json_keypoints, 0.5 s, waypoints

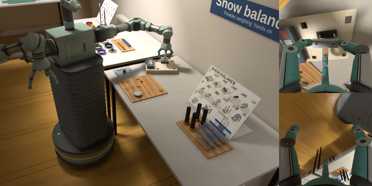R 339 -327 305, 0 0 -100, 0 100 0, 142, tips 0 -82 147, 71 41 147, -71 41 147. L 254 711 91, -2 1 -100, 25 97 0, 67, tips 0 45 146, 40 -23 146, -28 -17 145. Base. Camera 1520 -662 1029, -62 54 -58, 64 77 2
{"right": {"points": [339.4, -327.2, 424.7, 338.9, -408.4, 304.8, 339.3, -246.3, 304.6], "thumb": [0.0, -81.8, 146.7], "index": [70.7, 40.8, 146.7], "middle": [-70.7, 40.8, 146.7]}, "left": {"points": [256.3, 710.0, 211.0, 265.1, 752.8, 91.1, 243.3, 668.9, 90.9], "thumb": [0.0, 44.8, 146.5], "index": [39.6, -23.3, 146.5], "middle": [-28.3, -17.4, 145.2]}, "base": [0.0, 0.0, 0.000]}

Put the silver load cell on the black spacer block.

{"right": {"points": [339.3, -327.6, 424.6, 338.7, -408.6, 304.6, 339.2, -246.5, 304.7]}, "left": {"points": [249.3, 723.7, 205.2, 252.7, 761.7, 85.9, 240.7, 691.0, 84.6], "thumb": [0.0, 35.2, 144.8], "index": [28.9, -12.1, 143.7], "middle": [-24.3, -15.4, 144.1]}, "base": [-0.1, 0.0, 0.000]}
